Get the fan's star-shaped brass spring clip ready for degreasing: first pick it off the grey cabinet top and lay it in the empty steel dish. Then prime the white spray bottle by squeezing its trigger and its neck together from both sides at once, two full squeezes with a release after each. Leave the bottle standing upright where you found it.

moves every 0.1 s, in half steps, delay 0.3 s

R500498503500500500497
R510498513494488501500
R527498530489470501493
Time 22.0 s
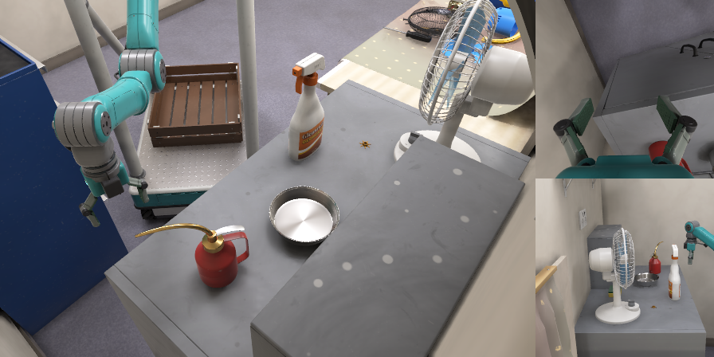C548 R418669381500600498581501558096

R548500549482452503500
R565500566476438504492
R575500576474430507500
R577498577474428510497
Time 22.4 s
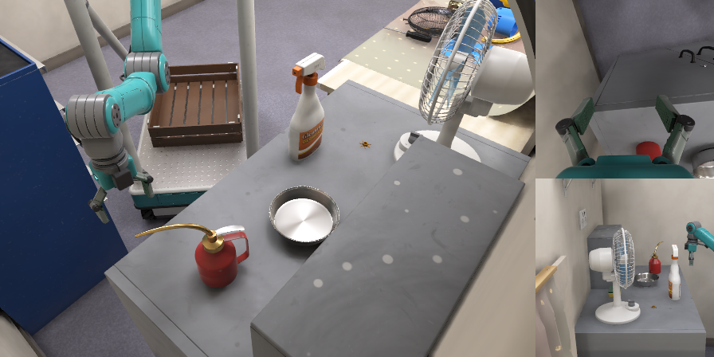C548 R422668385500600492571506570089

R574498577474430513500
R574500577476430514496
R577500577479432516500
R577498577482436516497
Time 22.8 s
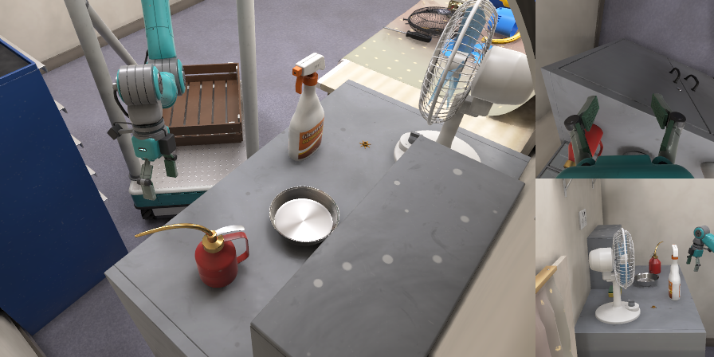C548 R436669399503597475532523592082

R577498577483438517500
R577498577485438519497
R576498574486440520500
R576500574486442520496
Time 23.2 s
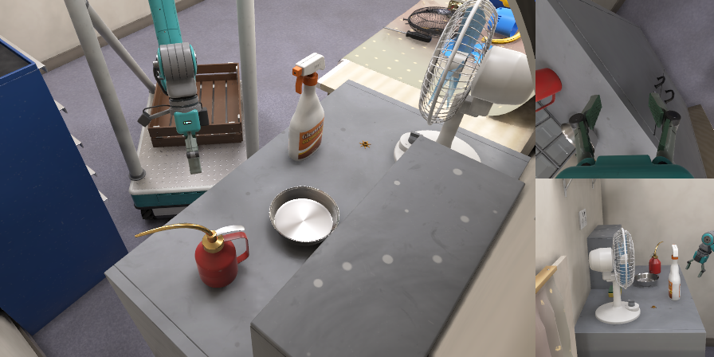C548 R453669416508592461480540590075

R576498574488444518500
R577494573488446518497
R580494570485448519500
R583496569485450519497
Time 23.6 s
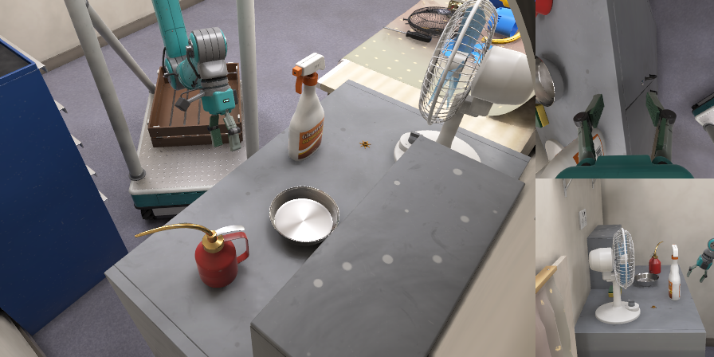C548 R472669435514588455432541561068

R584498568486452517500
R582498567486454517496
R584496565487454516500
R588494563487454516497
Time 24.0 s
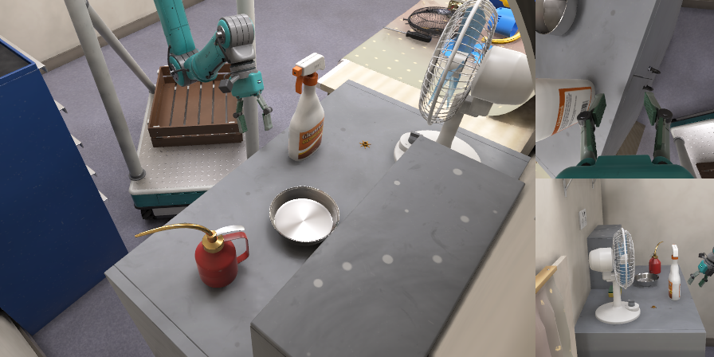C548 R491668450519585451409534525062

R591492556487456516500
R595492548489458514497
R599492534489458514500
R601492515489458514496
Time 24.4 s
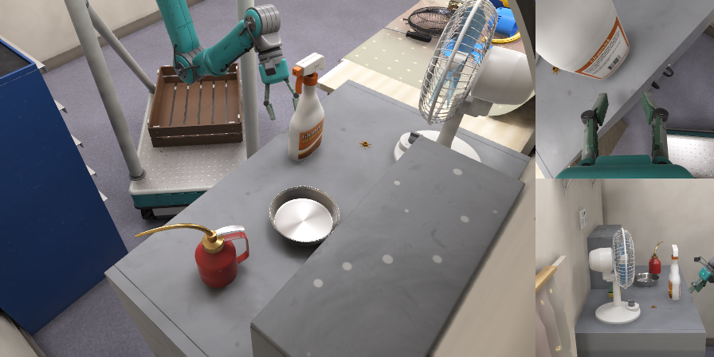C548 R510668464525583450403522488055

R600492491490458512500
R596492467490460512500
R588494445492466509500
R579494430496476505500
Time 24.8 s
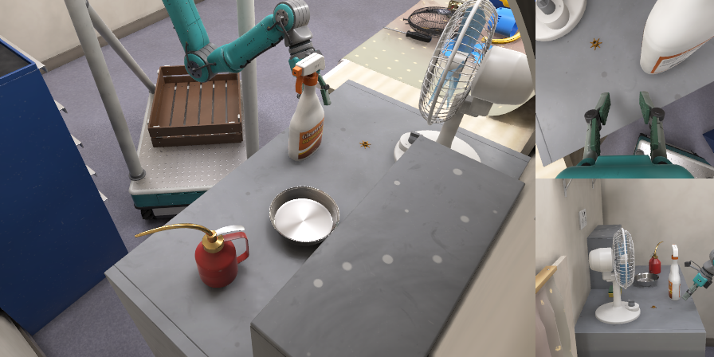C548 R529667470530582451409510460048

R562494429499484502500
R547494438500490500500
R530496453501494498500
R518496465501496498500
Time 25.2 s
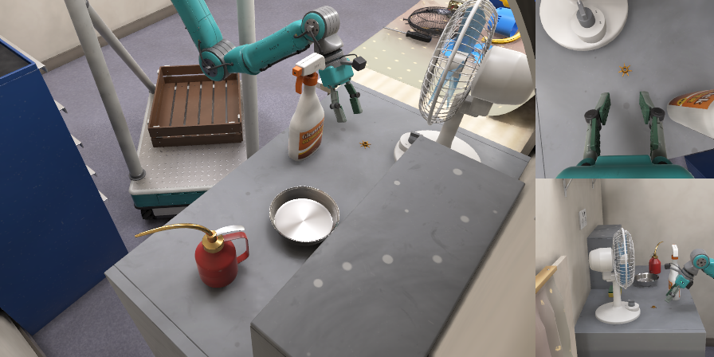C548 R551666457535582456422499437048

R508496478
R502496491
hold
hold
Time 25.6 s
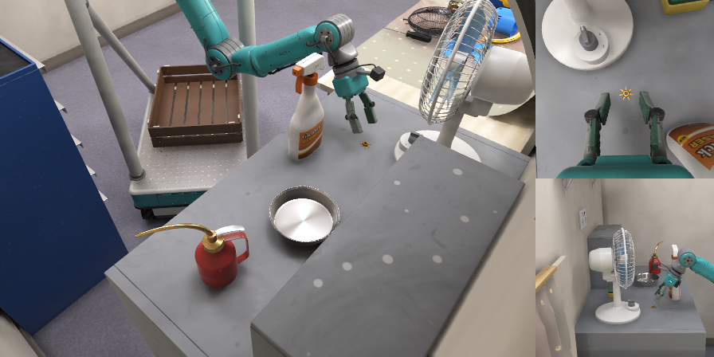C548 R558666448537583458425499433048

hold
hold
R496494502
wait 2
R499498502
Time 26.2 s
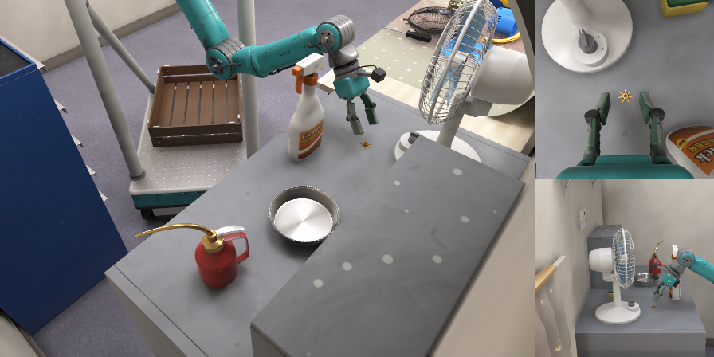C548 R558666447537583458425500434048

R504508498
R508520493
R508534491
R508544491498500499500
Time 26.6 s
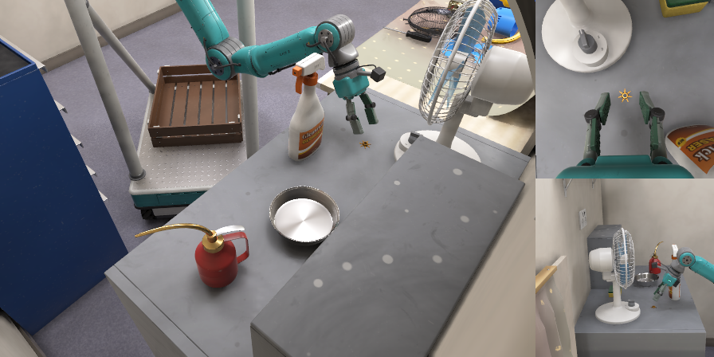C548 R558666447537583458425500434048

R505536494
R501520498
R499510502
R499504502
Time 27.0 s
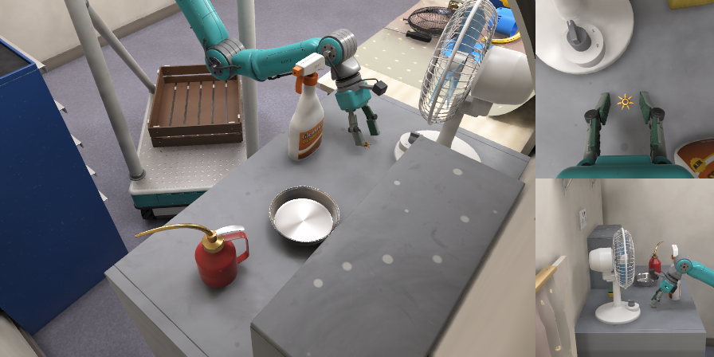C548 R560675445537583458425500434048

R499500502
R499500502500500500464
hold
hold
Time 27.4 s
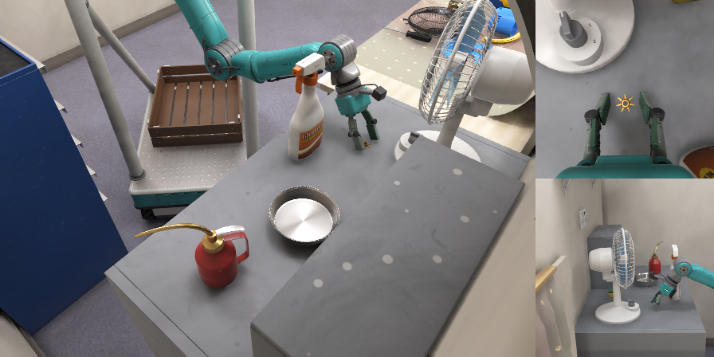C548 R560677444537582457425500434048

R497500500
hold
hold
hold
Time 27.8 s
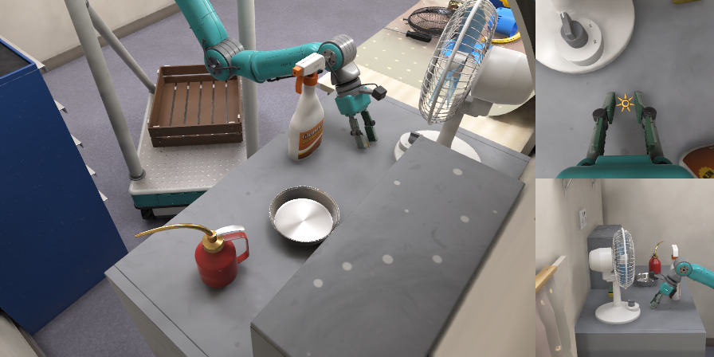C548 R560677445538582458425500434021

R497502500500500500497
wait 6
R496478502
R496454502
R499438502
R500442503
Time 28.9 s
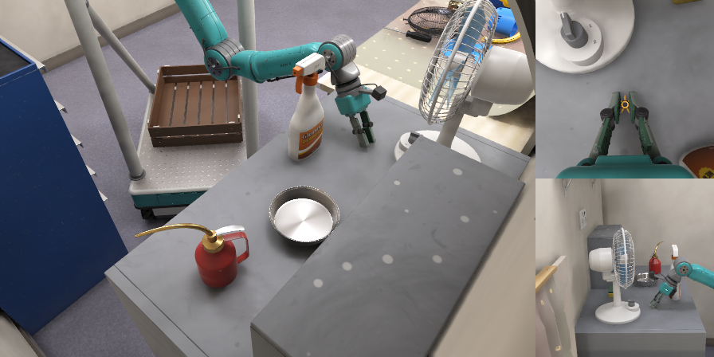C548 R560677445538582458425500434013

R500464503
R499486502
hold
hold
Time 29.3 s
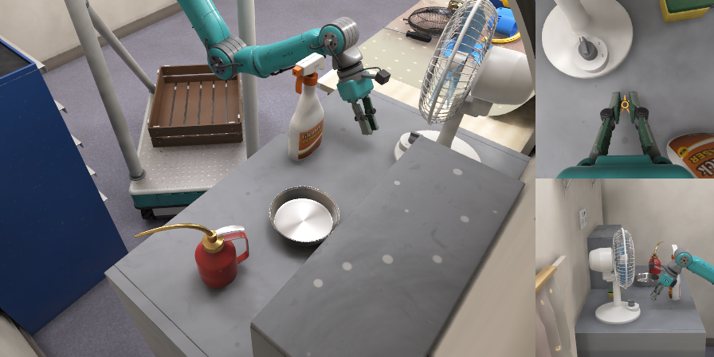C548 R560665445538582458425500434013

R497476487500506500500
R497454472502512501500
R495432458503518503500
R493418445503522503500
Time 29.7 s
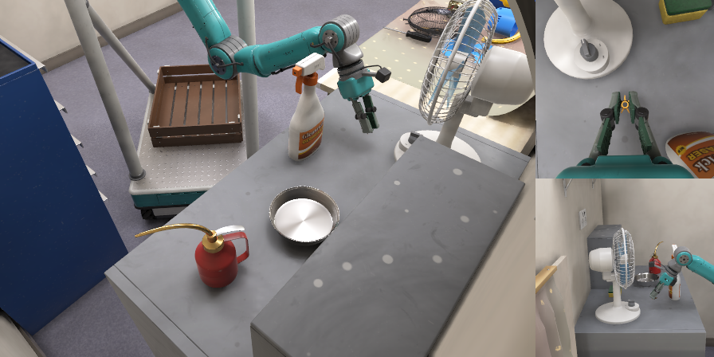C548 R560664444537583458425500434013

R491412438503522503500
R490416436505520504500
R483422432503518503500
R478426431503518503500
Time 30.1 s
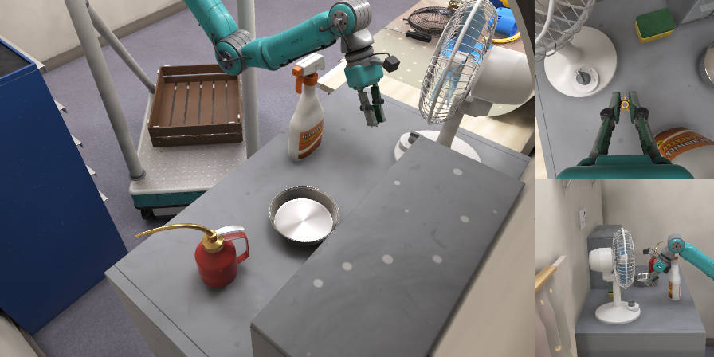C548 R559651435531584455417500444013

R469430426503516503500
R463436421502512501500
R452452420
R443466421500502500500
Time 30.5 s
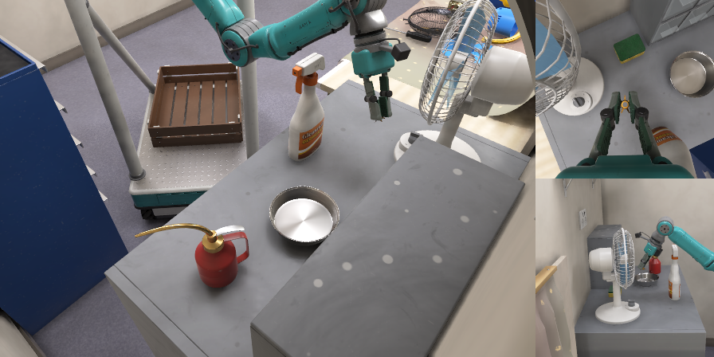C548 R556633418521586454409500458013

R435484424500498500500
R428498427498496499500
R425518434497494497500
R426536445497490497500
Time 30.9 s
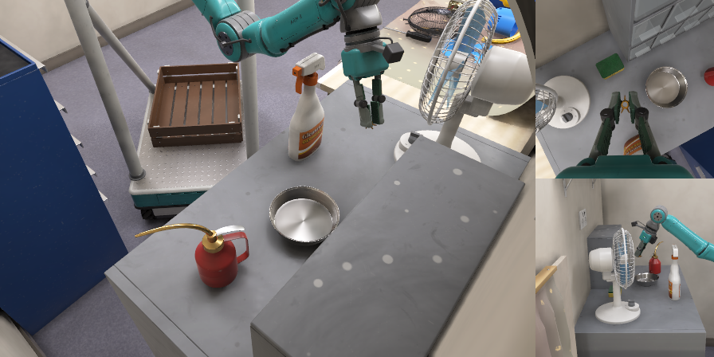C548 R545624400519587454408500461013

R431556458494490498500
R438568465493490497500
R448580476493490497500
R454584484493492497500
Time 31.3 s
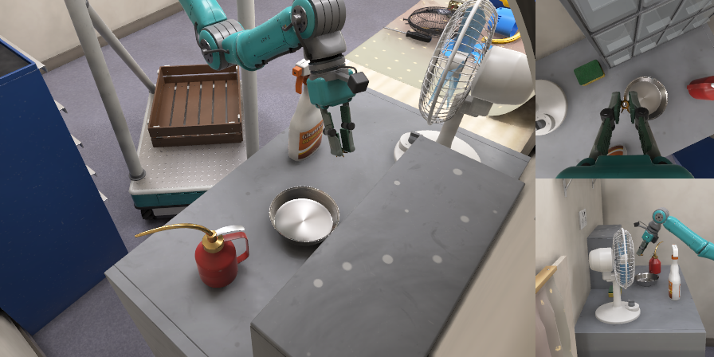C548 R529630386523586454410500456013

R465576492493494497500
R475564496495496496500
R486550499497498497500
R492536501
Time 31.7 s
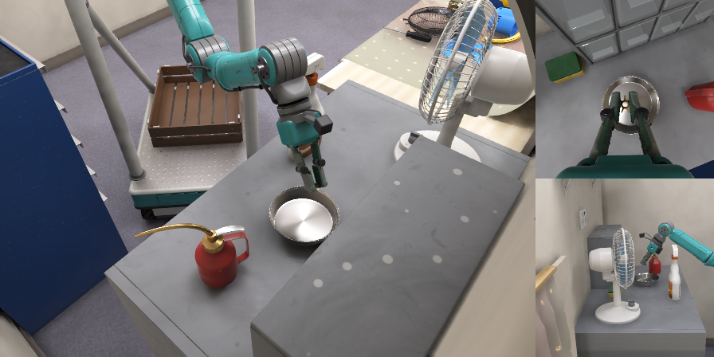C548 R518649380528583451413500450013

R496518502
R499502502498500499500
R499496502
hold
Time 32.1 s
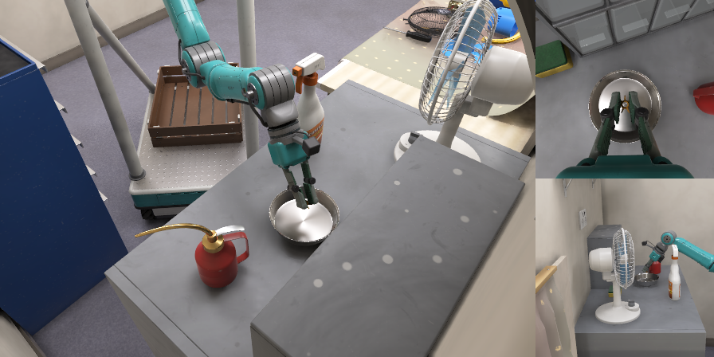C548 R515659380530581450414500449013

R499500502
R500512503
R500528503
R500546503
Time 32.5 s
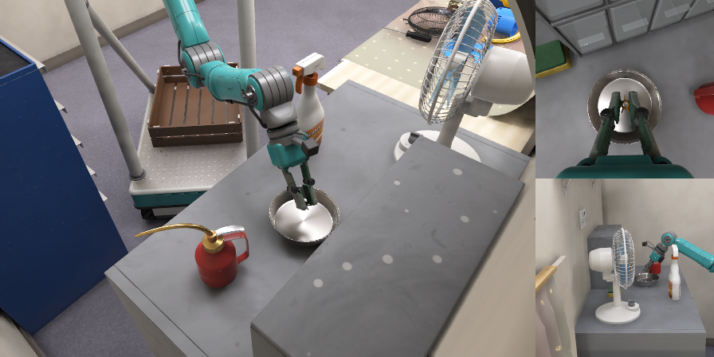C548 R515659380530581449414500449013

R500556503
R499542502
R499520502
R499506502
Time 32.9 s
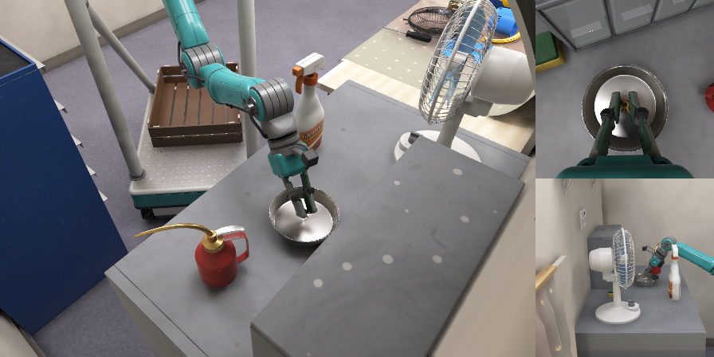C548 R515668380530581450414500449013

R499502502500500500526
hold
hold
hold
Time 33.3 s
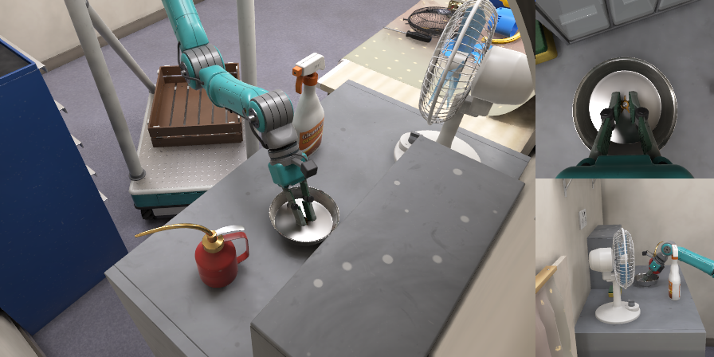C548 R515673380530581449414500449013

hold
hold
hold
hold
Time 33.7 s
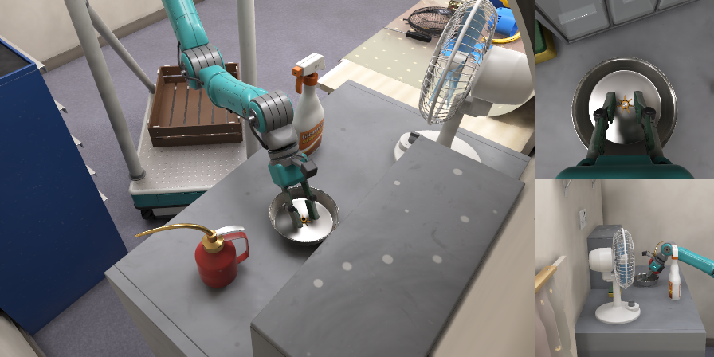C548 R515673380530581450414500449038

R496474505
R492448509498500499500
R481428521494496498500
R468422536489494494500
R459432554485492490500
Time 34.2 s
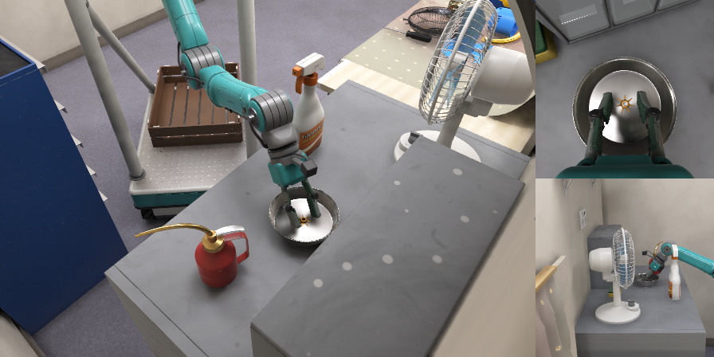C548 R515671380530581450414500449040

R453448568483490489512
R450456575483488486500
R450458578483488486523
R452458579483488486500
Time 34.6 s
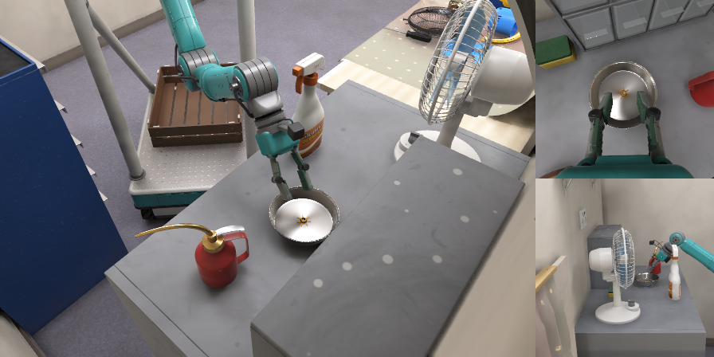C548 R509656388536575445416499445040

R457454579481488485534
R466456583480488484500
R475458588480488484522
R491460591481488482500
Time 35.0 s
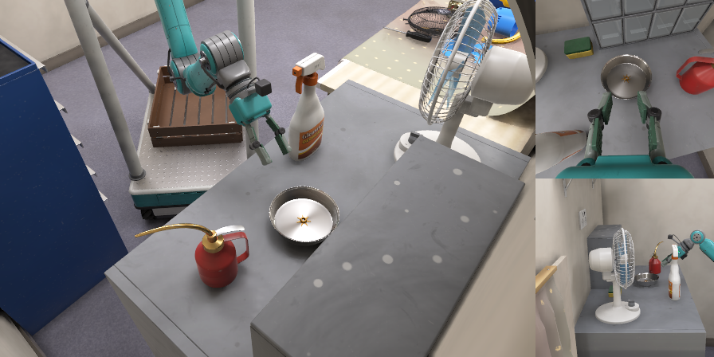C548 R500647402546565440421500439041

R507462593482490481515
R521468594482490481500
R532472590482490481500
R537476576484492485500
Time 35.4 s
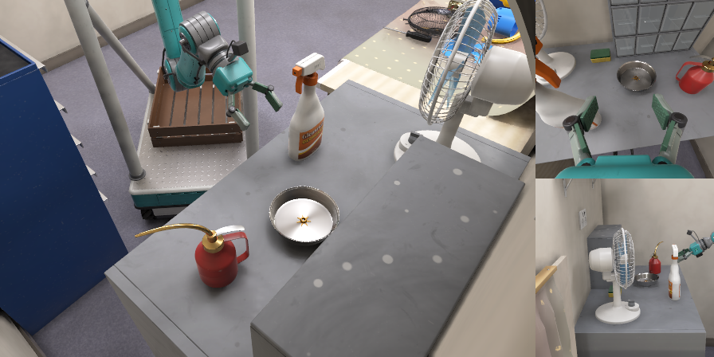C548 R493637423560547435427499432084

R535482562487494487500
R532486546490494490500
R523490532493496492500
R512494517497498495500
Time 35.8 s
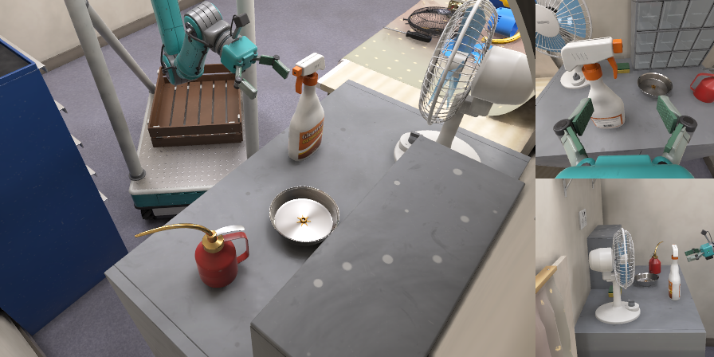C548 R499632440569532435431500428096

hold
hold
hold
R513500490
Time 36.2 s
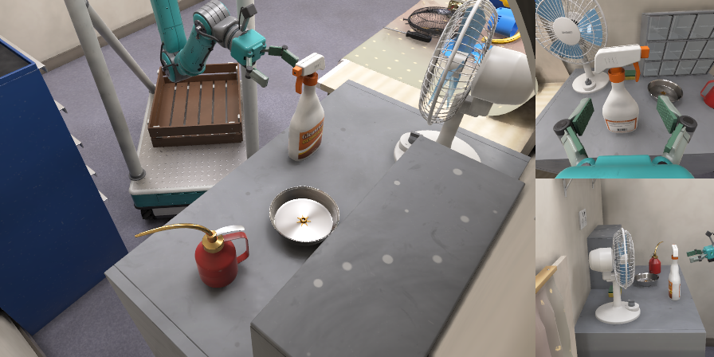C548 R505629449572523435433500426096

R527504476
R540504463
R548502456498502499487
R542500464
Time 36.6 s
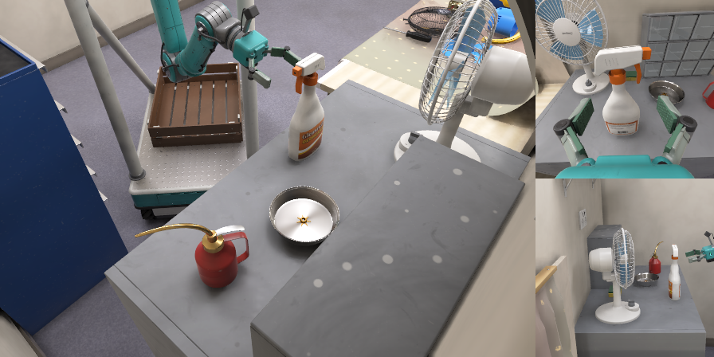C548 R506629448573523435433500426096

R528498479500500500476
R514496489
R508496493
R504498498
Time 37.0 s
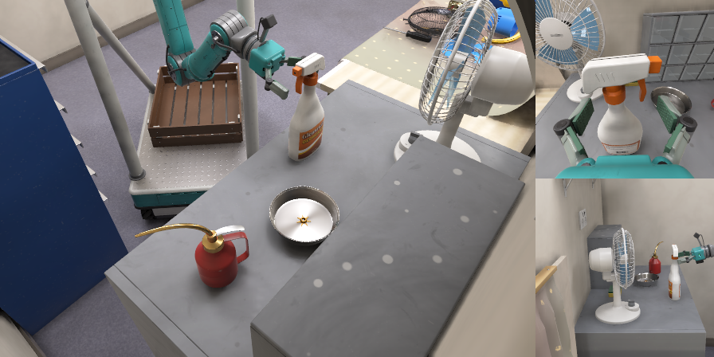C548 R516631439572522434433500426095

hold
hold
R499496502500500500470
hold
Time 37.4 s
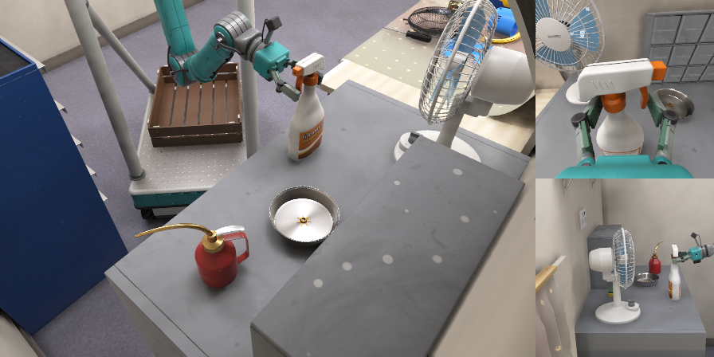C548 R518631437572522435433500426072

hold
hold
hold
hold
hold
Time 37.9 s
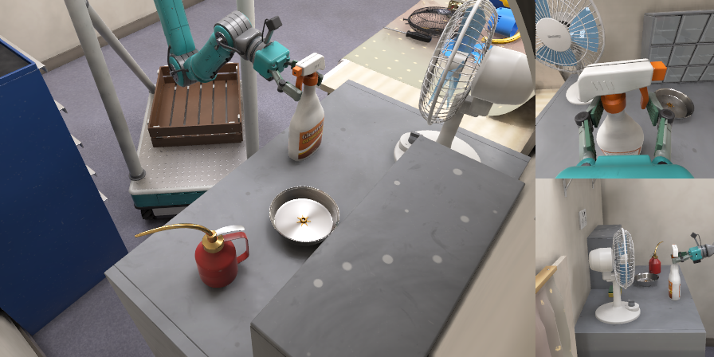C548 R518630437572523435433500426060

hold
R499498502499500502519
hold
hold
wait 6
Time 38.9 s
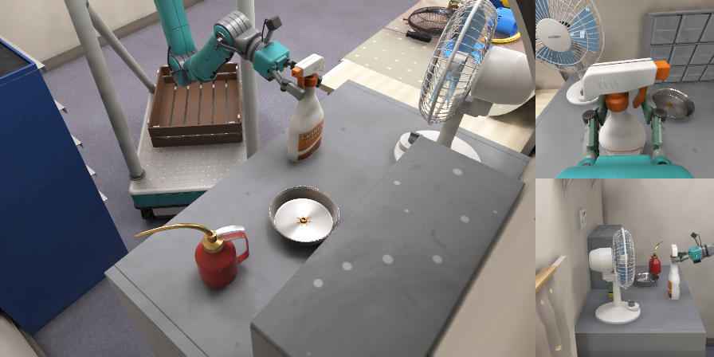C548 R518630437572523435433501426052

hold
hold
hold
R499498502500500500471
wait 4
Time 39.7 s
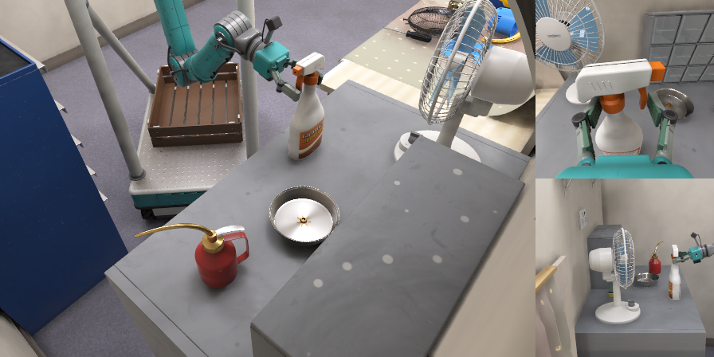C548 R518631437572523435433500426071

hold
hold
hold
hold
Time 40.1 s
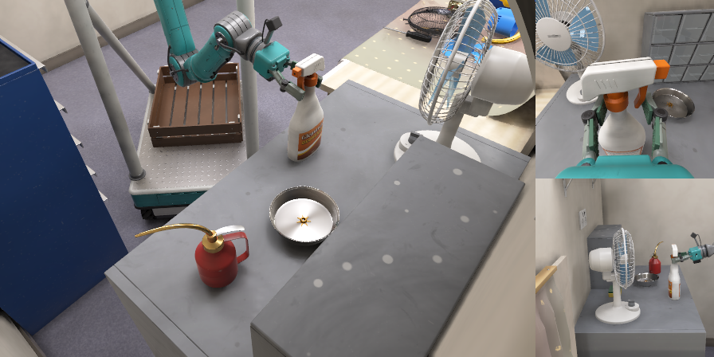C548 R518631437572523435433500426052

hold
R499496502497500500528
hold
hold
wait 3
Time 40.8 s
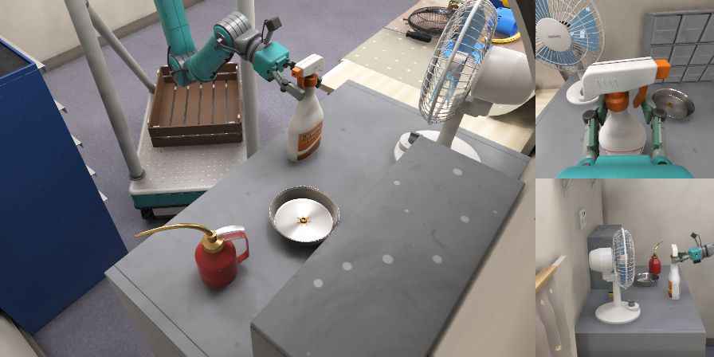C548 R518631437572522435433500426051

hold
hold
R483498517
R464500535
R442500553
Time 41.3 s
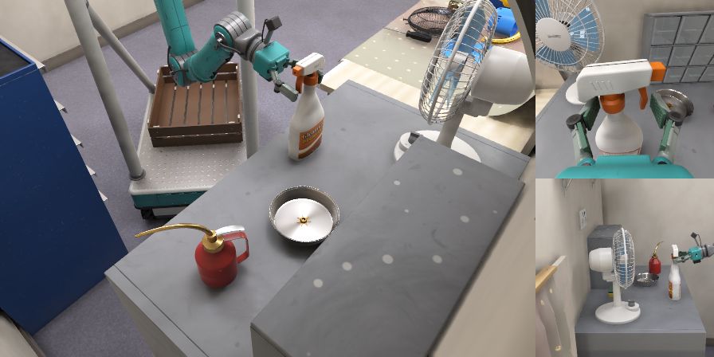C548 R518630437572522435433500426080

R427498565500500500516
R433498561
R451496548
R474496526
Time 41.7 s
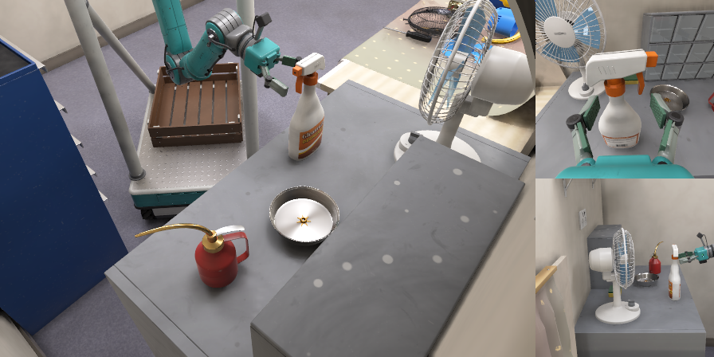C548 R511631444572522435433499426080

hold
hold
hold
hold
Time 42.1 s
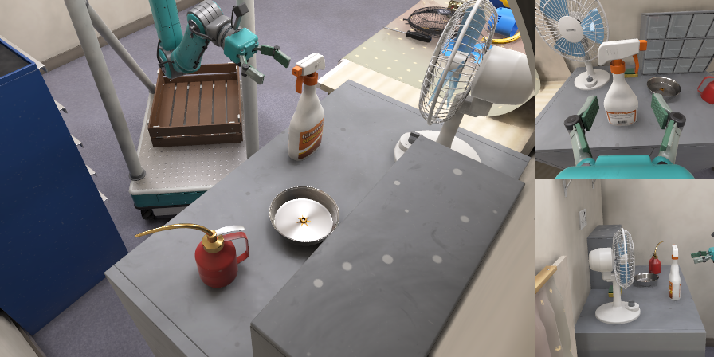C548 R500631454572522435433500426088

hold
hold
hold
R499498504
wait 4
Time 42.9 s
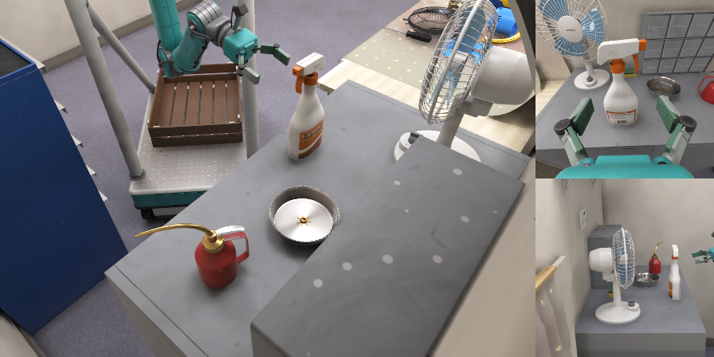C548 R500631454572522435433500426096

hold
hold
hold
hold
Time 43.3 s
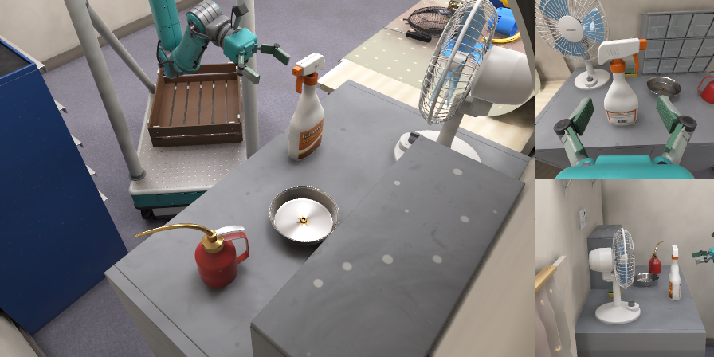C548 R500631454572522435433500426095

hold
hold
hold
hold
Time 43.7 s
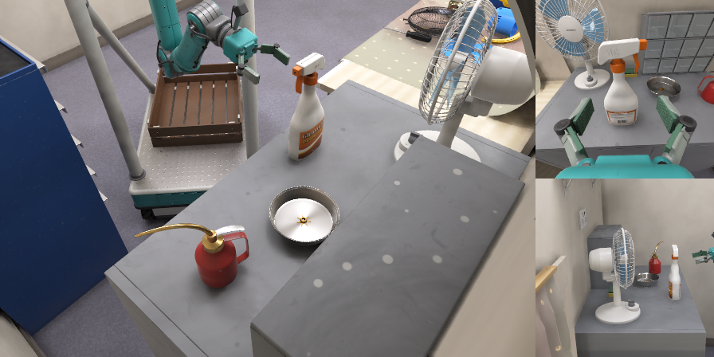C548 R500631454572522435433499426095

done
